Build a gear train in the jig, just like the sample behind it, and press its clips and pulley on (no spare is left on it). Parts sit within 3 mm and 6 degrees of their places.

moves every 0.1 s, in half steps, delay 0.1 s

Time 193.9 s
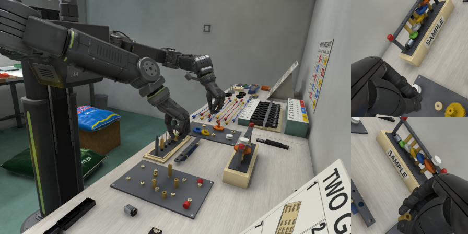C519 R506566402500600499600500494005t512531604i520548605m505549605r492535550l482534545e419497369 L543566468501600501435500576000t513465605i520458605m506458605r492467555l482467549e497525555

hold
hold
hold
hold
Lt500501499i501496500m500497500
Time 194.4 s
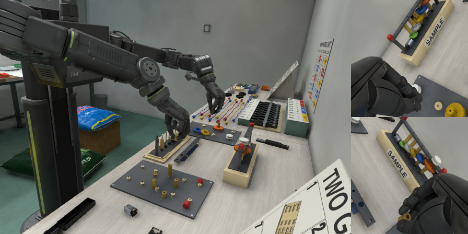C519 R506566402500600499600500494005t513531604i520548605m505549605r492535550l482534545e419497369 L543566468501600501435500576000t513465605i520458605m506458605r492467555l482467549e497525555

Rt500503499i500498499m500499500 L497500500501502502500t500507500i501492501m500491500r500500501l500500501
L496502498502504503500t500510500i501489501m500489500
Rl500500501 L498504497504504505500t500509500i500488501
Rr500500501 L499506496503506508500i500490499
L498508494504506509500i500496499
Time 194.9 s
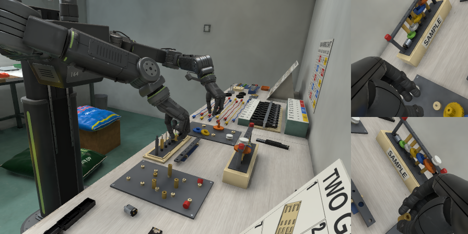C519 R506566402500600499600500494005t513531604i520548605m505549605r492535550l482534545e419497369 L543567468499600502436498577014t512474605i520448607m506447605r492467555l482467550e497525554

L496508495505508511500
L496510495507510512500
L496510495507510512500
L498512494508510514500
L500512493508510514500
